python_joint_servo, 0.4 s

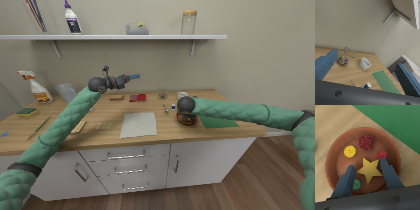R joints 76 55 -82 132 -134 105 106, 669 -259 948, 48 -35 -81, -59 -81 0, 48. L joints 46 38 -31 119 -122 42 35, 808 92 1176, 66 -75 -7, -65 -62 44, 110. Torso joints 630. Camera 151 -9 1408, 83 -7 -56, -9 -100 0
right.servo_j([1.322, 0.952, -1.425, 2.296, -2.330, 1.837, 1.859])
right.gripper.move(0.048)
left.servo_j([0.811, 0.672, -0.546, 2.083, -2.135, 0.735, 0.615])
left.gripper.move(0.110)
torso.move(0.630)

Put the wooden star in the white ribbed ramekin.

right.servo_j([1.391, 0.939, -1.391, 2.171, -2.276, 1.768, 1.696])
right.gripper.move(0.040)
left.servo_j([0.812, 0.671, -0.546, 2.084, -2.135, 0.735, 0.616])
